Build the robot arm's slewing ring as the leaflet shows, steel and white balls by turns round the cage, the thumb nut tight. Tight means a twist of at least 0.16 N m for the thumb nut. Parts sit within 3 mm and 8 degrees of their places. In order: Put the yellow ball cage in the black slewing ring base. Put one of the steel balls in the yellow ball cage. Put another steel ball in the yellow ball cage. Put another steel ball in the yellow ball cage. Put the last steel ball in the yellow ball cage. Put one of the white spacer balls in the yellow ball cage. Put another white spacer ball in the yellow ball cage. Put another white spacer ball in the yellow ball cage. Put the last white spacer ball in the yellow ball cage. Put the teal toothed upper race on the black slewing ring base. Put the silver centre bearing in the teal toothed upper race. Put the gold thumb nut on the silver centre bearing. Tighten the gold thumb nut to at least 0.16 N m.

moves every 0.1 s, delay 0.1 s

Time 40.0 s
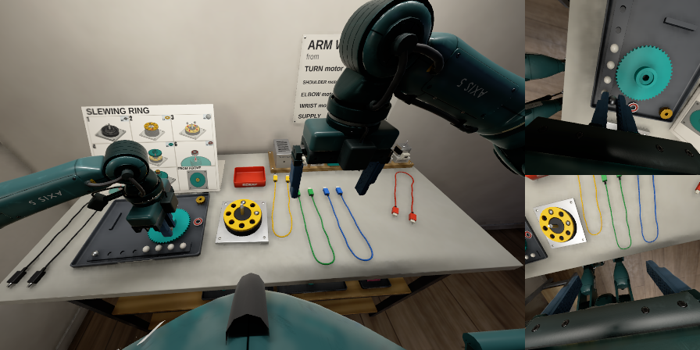C542 R529558304500600500600500506110e599531302 L444602311499600499490501599015e380554273

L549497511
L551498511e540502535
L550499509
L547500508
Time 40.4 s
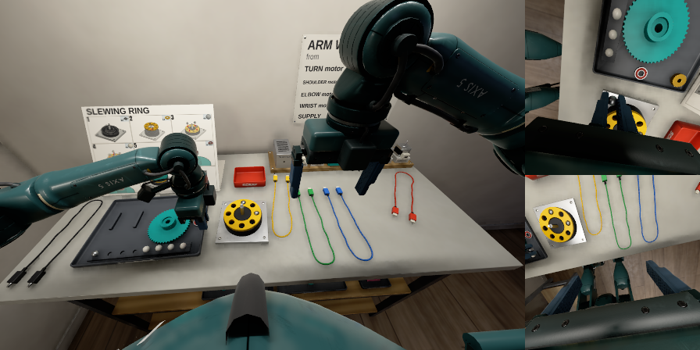C542 R529559304500600500600500506110e599531302 L465601316499600499490501599015e396556289

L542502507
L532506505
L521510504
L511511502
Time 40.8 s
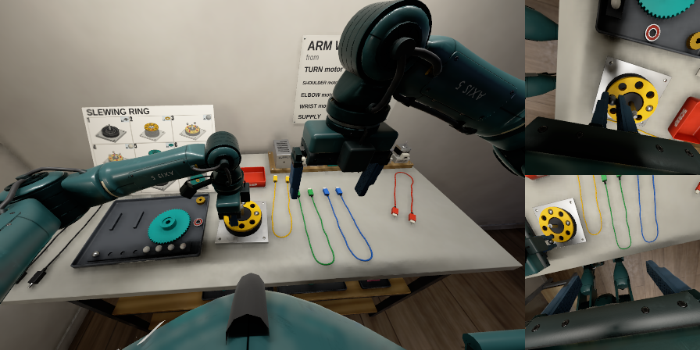C542 R529559304500600500600500506110e599532302 L482603319499600499490501599015e411558298

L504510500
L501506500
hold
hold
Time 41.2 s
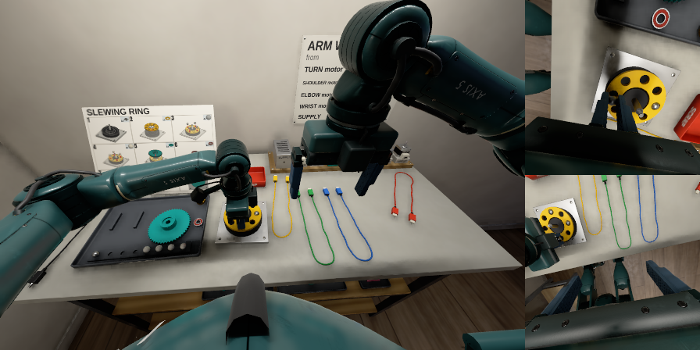C542 R529559304500600500600500506110e599532302 L485607319500600500490500599015e414560299

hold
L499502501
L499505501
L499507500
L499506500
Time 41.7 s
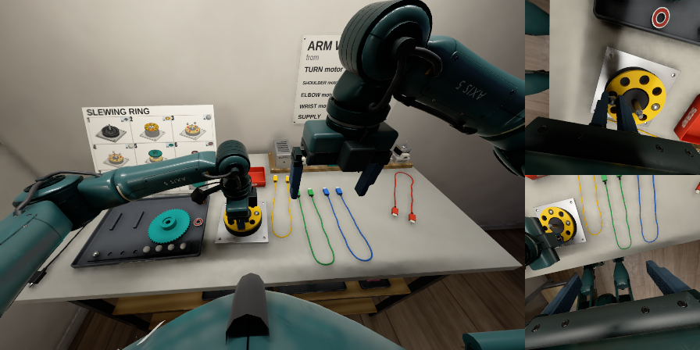C542 R529559304500600500600500506110e599532302 L485608320500600500490500600015e414560299

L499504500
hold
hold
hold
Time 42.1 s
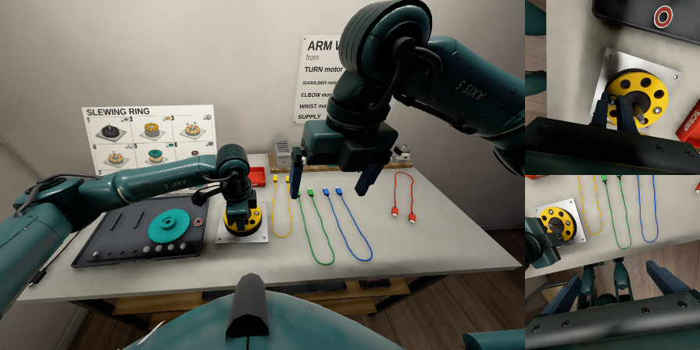C542 R529559304500600500600500506110e599532302 L485609320500600500490500600015e413561298

L500500500500500500515
L500500500500500500508
hold
hold
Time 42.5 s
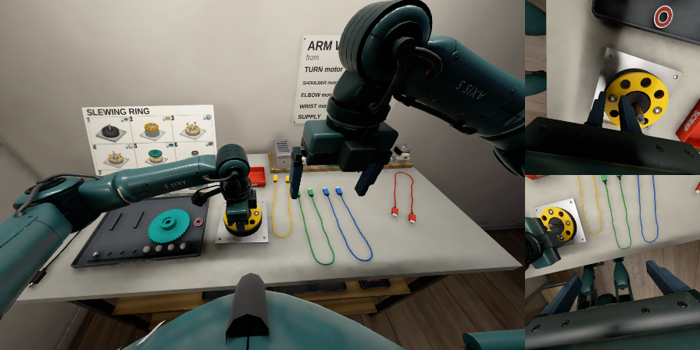C542 R529559304500600500600500506110e599532302 L485609320500600500490500600023e413561298

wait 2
L500496500
L499491500
L495485499
L488480497
L475483495
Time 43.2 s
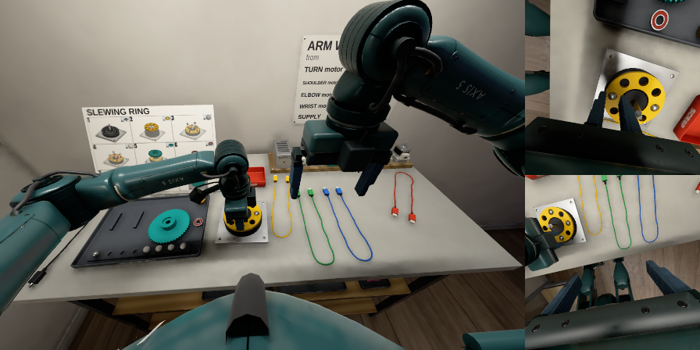C542 R529559304500600500600500506110e599532302 L484606319500600500490500600023e412559298

L462490493
L452497492
L448502491
L447503491
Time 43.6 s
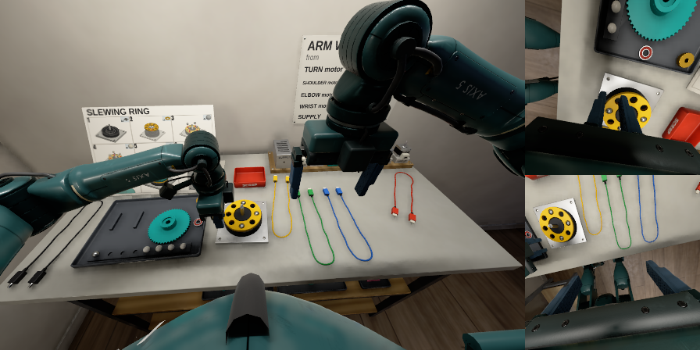C542 R529559304500600500600500506110e599532302 L467601316500600500490500600023e394556288

L447503491
L448502491
L448502490
L447502490
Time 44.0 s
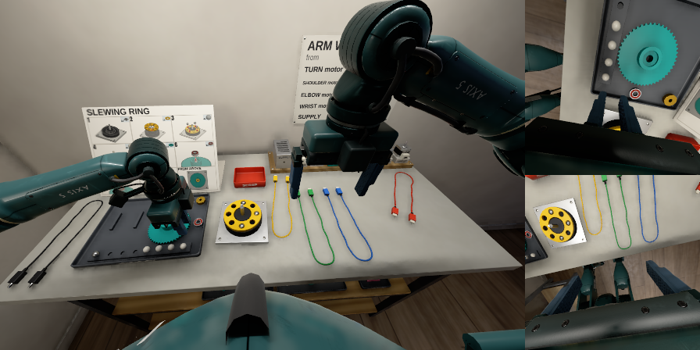C542 R529559304499600500600500506110e599532302 L447602313500600500490500600023e382554275

L446502490
L445502490
L444503490
L446506490
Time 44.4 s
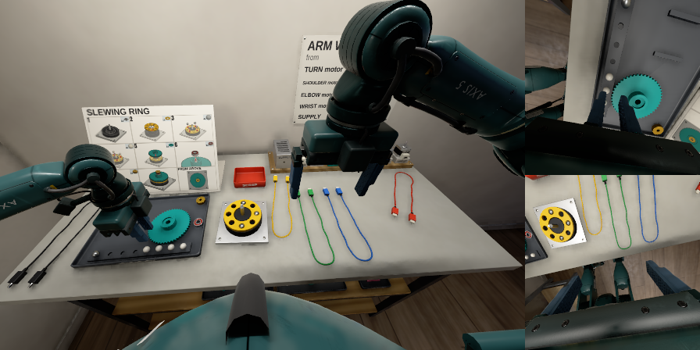C542 R529559304500600500600500506110e599532302 L424603308500600500490500600023e370549255

L448509491
L451512492
L456514493
L467516495
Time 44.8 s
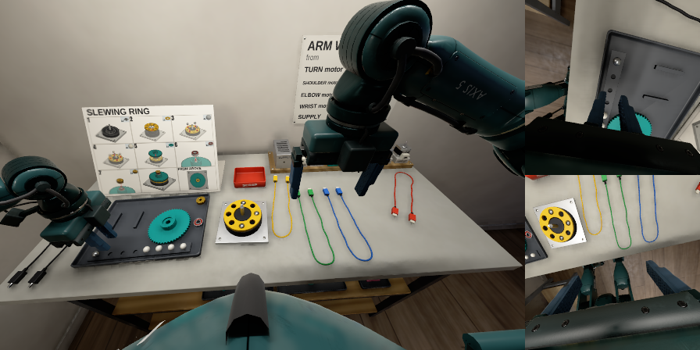C542 R529559304500600500600500506110e599532302 L399607304500600500490500600023e366543236

L477517496
L488514498
L495510499
hold
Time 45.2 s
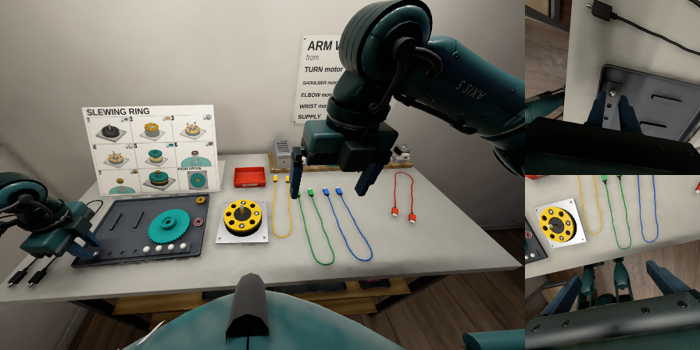C542 R529559304500600500600500506110e599532302 L390614302500600500490500600023e365542233

hold
hold
hold
L500504500
L500507500
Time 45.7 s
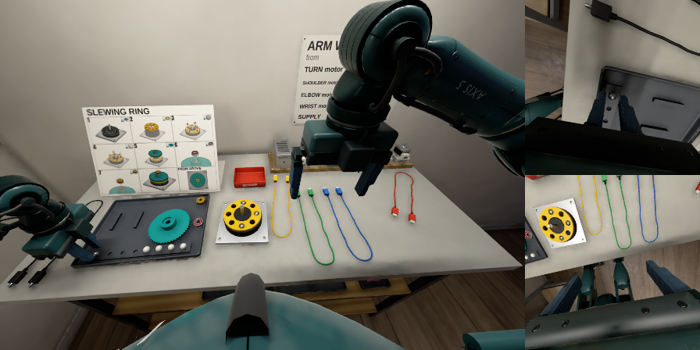C542 R529559304500600500600500506110e599532302 L390614302500600500490500600023e365543233

L500508500
L500507500
L500505500
hold
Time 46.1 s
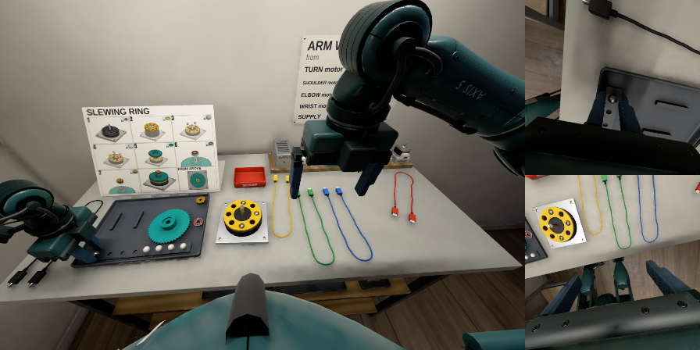C542 R529559304500600500600500506110e599532302 L390617302500600499490501600023e366543234

hold
hold
L500500500500500500486
hold
hold
